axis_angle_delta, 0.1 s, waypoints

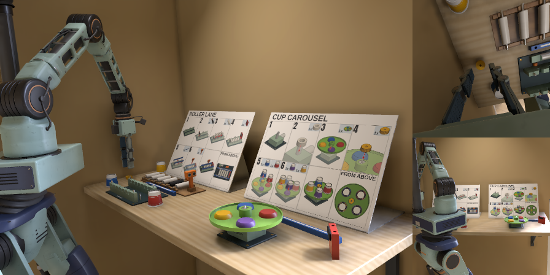R 122 542 874, 0 0 -100, 65 -76 0, 41. Base. Camera 576 -923 1171, -8 99 -14, 100 7 -7

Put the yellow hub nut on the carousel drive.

position: -0.2 0.2 -3.5; rotation: 0.64 0.55 0.54 0.1
base: 0.0 0.0 0.0
